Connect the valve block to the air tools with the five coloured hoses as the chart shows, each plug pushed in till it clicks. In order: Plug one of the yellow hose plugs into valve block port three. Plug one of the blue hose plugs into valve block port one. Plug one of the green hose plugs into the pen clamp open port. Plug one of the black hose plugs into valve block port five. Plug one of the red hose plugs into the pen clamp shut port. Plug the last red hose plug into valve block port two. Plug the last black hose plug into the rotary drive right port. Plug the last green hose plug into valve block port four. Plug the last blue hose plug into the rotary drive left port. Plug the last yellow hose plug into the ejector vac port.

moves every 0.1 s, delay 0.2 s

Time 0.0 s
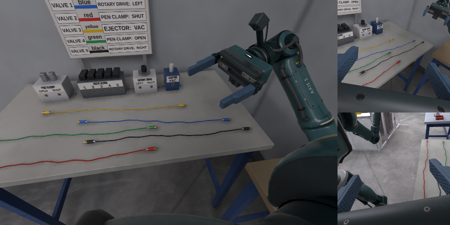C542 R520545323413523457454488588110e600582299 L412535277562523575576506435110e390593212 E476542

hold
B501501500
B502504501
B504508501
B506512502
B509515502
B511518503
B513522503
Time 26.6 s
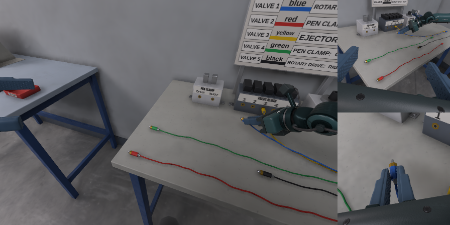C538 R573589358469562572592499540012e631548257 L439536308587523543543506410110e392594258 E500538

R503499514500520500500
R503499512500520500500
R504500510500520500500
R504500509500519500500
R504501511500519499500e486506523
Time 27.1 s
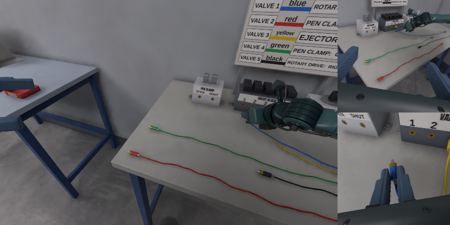C538 R575588365496562578600500505012e627553268 L439536308587523543543506410110e392594258 E500538

R506504521500518499500e482506527
R508508530500517500500e479507529
R509511529500514500500
R509510521501510499500
R505506511501505499500
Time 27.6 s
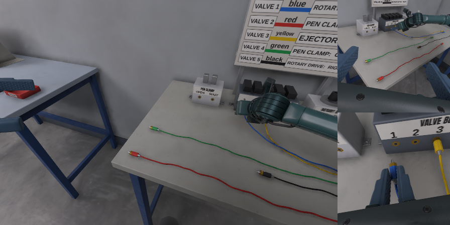C538 R579591377524562575595500470012e617557281 L439537308587523543543506410110e392594257 E500538

R502503503500502500500
R500500500
hold
hold
R501500503
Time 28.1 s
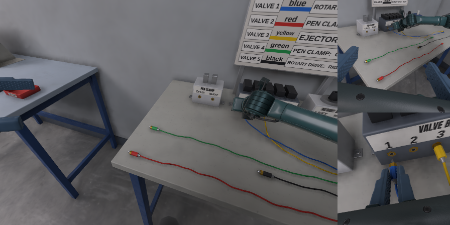C538 R580593380528562573594499465012e615558283 L439537308587523543543506410110e392594257 E500538

R502500505
R502499505
R502499504
R502500505
R502500505
R501500505
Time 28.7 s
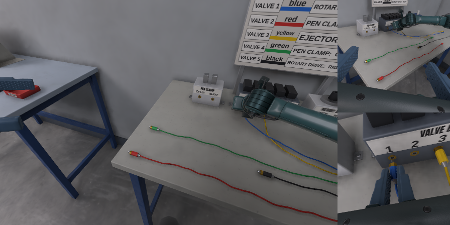C538 R581593382528562573594499465012e614558284 L439537308587523543543506410110e392594258 E500538

R502500505
R502500506
R502500506
R503500507
R503500509
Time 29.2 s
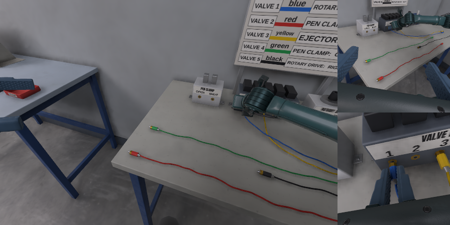C538 R582593384528562573594499465012e613558285 L439537308587523543543506410110e392595258 E500538

R504500510
R503500509
hold
R503500507
R503500507
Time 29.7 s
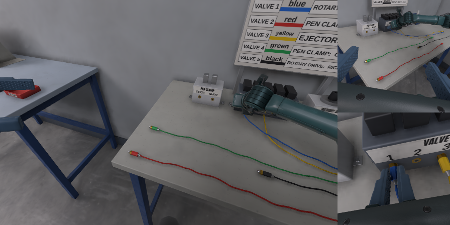C538 R582593386528563572594499465012e613558286 L439537308587523543543506410110e392595258 E500538

hold
hold
R502500504
hold
hold
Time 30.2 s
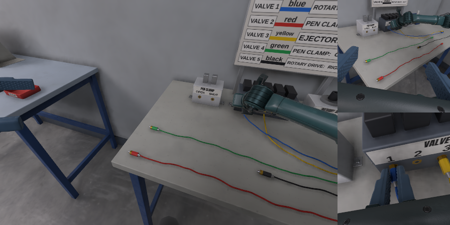C538 R583593386528563573594499465012e613558286 L439537308587523543543506410110e392594258 E500538

hold
R501500502
R500500500
R500500499
hold
hold
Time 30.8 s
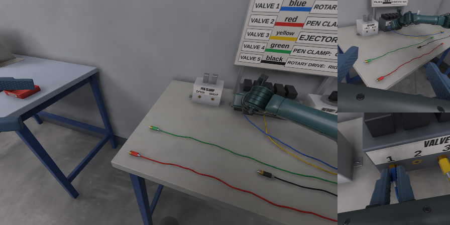C538 R583593386528562573594499465012e613558286 L439537308587523543543506410110e392594257 E500538

R500500500500500500515
hold
hold
hold
R497495494500498500500
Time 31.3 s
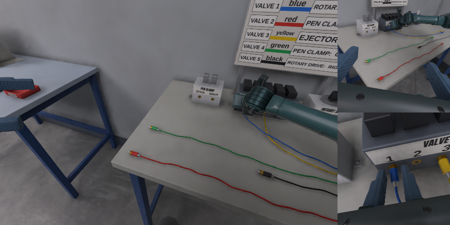C538 R583593386528562573594499465027e613558286 L439537308587523543543506410110e392594257 E500538

R492488485500495500500
R483482478501492500500
R471482473501490500500
R468487476500488500500
R473493485500485501500
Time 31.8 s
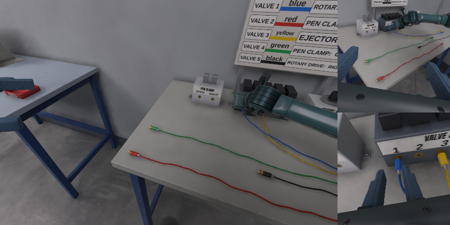C538 R575587377520561577597500475027e617556282 L439537308587523543543506410110e392594258 E500538

R480498493500483501500
R482501496501482501500e508495491
R479502496501482501500
R472503494501482501500
R467503492501482501500
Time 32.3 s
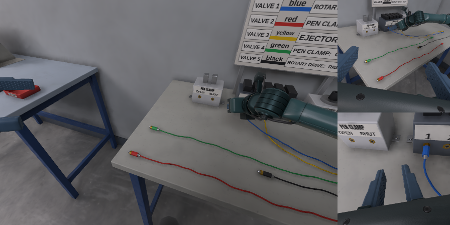C538 R563585372495560580600500506027e620554278 L439536308587523543543506410110e392594258 E500538

R465503492500482500500
R465503492500482500500
R465504492501482501500
R465504491501481501500e496498506
R466504491501482501500e494497508
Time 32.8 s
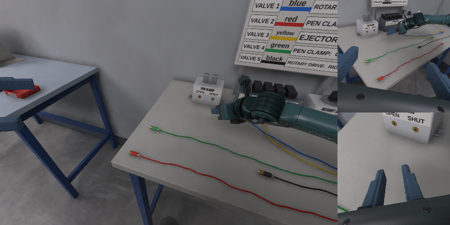C538 R542588368466559573591501542027e619555279 L439536308587523543543506410110e392594258 E500538

R466502491501482501500
R466503490501482501500
R467503490501482501500
R466503490501482501500
R466503490501482500500
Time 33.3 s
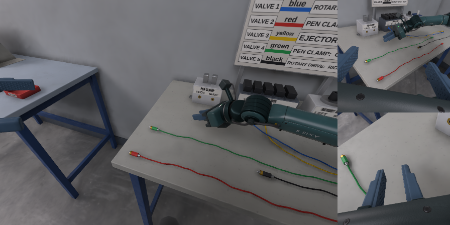C538 R526590364445558560574501567027e615555284 L439537308587523543543506410110e392595257 E500538

R467504490501482500500
R467504490500482501500
R467503490501482501500
R471502491501484500500
R478502492501487500500
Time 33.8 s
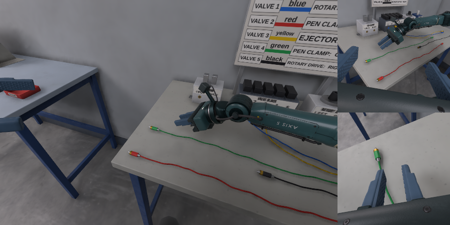C538 R507591358428557539548500588027e607556292 L439537308587523543543506410110e392595257 E500538

R486501495500492500500
R494502498500497500500
hold
hold
hold
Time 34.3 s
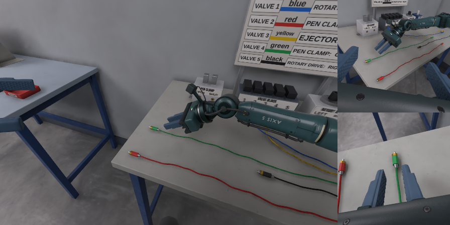C538 R501592356423557530536500593027e603558295 L439537308587523543543506410110e392595257 E500538

hold
R492505504
R483512507500501500500
R477516509500502500500
R477517510500503500500e478504512
R481516508
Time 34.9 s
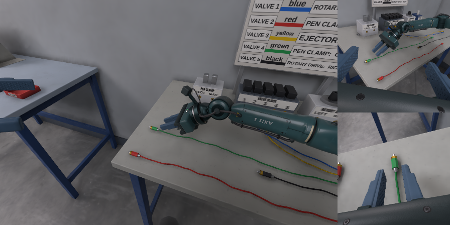C538 R495596359424557531537500593027e597560298 L439537308587523543543506410110e392595257 E500538

R487513506
R494508503
hold
hold
R500500500500500500473
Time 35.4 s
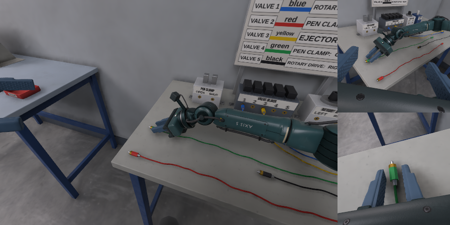C538 R489602362424557532539500592027e591562301 L439537308587523543543506410110e392595257 E500538

hold
hold
hold
hold
hold
hold
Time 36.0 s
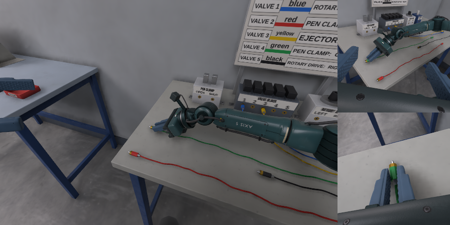C538 R489602362424557532539500592012e591562301 L439537308587523543543506410110e392595257 E500538

hold
R502485502500505500500
R506471505500511500500
R513470510500515500500
R519479514499517500500
R517488513499519500500
R513496510500519500500
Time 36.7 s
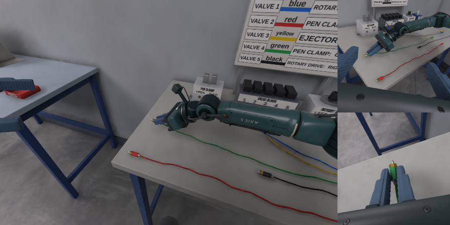C538 R493592365431557545554500584012e595555301 L439537308587523543543506410110e392595257 E500538

R513499510500519500500
R516499512500519500500
R519499514500519500500e499506499
R522500514500519500500
R523499515500519500500
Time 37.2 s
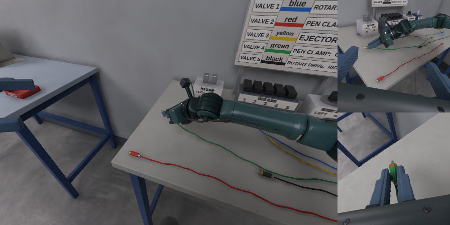C538 R501590371450557566580500560012e595560299 L439537308587523543543506410110e392595257 E500538

R523499514500519500500
R523500514499519499500
R524500514500519499500
R523499514500518500500
R523499513500518500500e492497505
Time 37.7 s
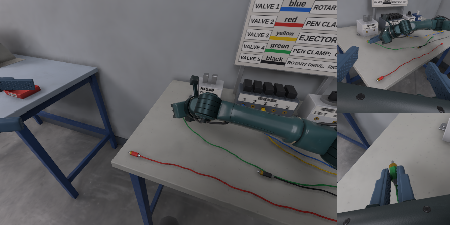C538 R514589378476557579596500529012e593562300 L439537308587523543543506410110e392595257 E500538

R521499512500519499500e489498506
R518500509500519499500e486501506
R514501507500519500500e484501507
R514501508500518500500e484494509
R519505517499517499500e486484510
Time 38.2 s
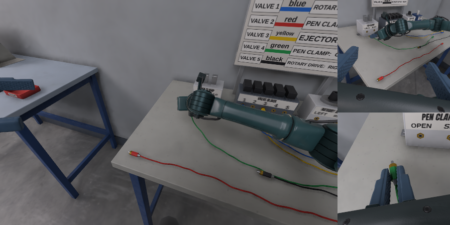C538 R525589384505557582600500494012e587563302 L439537308587523543543506410110e392595257 E500538

R524509526499515499500e487478510
R520511526500512500500e485482509
R513510519500509500500e485489507
R505506510500505500500e490493504
R502502503e497498501
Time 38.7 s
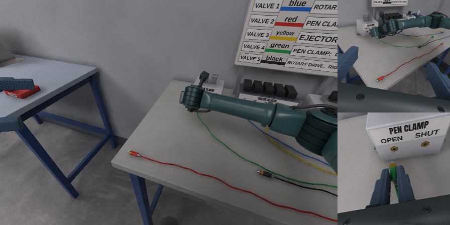C538 R535592395527557578594500467012e579554307 L439537308587523543543506410110e392595257 E500538

hold
hold
hold
R500500501
R500501503
R501501505
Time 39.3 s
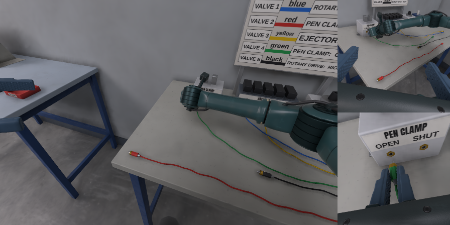C538 R536593396529557577593500464012e578554308 L439537308587523543543506410110e392595257 E500538

R501500506
R502500506
R501500505
R502500505
R502500505
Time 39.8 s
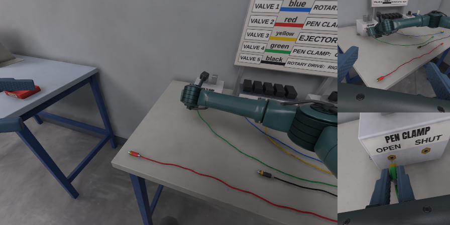C538 R537594399529557577593500464012e577554308 L439537308587523543543506410110e392595257 E500538

R502500505
R502500506
R503500507
R503500508
R504500510
